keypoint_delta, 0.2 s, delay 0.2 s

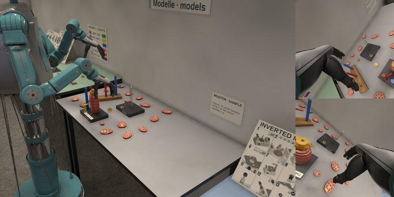R -239 555 1281, 0 100 0, 87 0 50, 76, tips 15 1 125, 21 92 125, 4 94 126. L -338 414 1550, 0 100 0, -94 0 -33, 96, tips 15 12 123, 21 -106 124, 4 -106 125. Base. Camera 750, 0 41 91, 100 0 0

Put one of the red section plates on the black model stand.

R487545501517501503488500497t500507499i500493500m500491500 L500500500
